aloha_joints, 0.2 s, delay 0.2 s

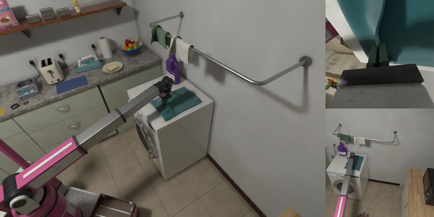R joints -53 99 288 296 2 -113 -81, 573 860 915, -17 -17 -97, 68 69 -25, 4. Camera 915 -167 1860, -24 69 -68, 96 25 -9
[-0.929, 1.727, 0.288, 0.296, 0.041, -1.970, -1.421, 0.04]

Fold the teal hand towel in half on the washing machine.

[-0.921, 1.718, 0.333, 0.341, 0.033, -1.957, -1.431, 0.06]
